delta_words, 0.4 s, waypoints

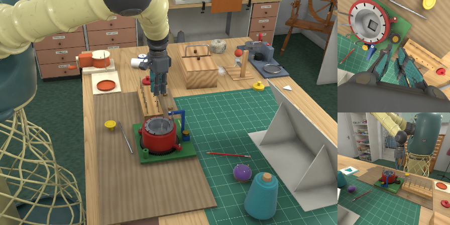R -38 707 1143, 0 100 0, -43 0 90, 16. Base. Camera 919, 0 58 81, 100 0 0

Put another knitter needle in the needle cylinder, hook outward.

R left 5 down 6 away 49 ccw 28 B500500500
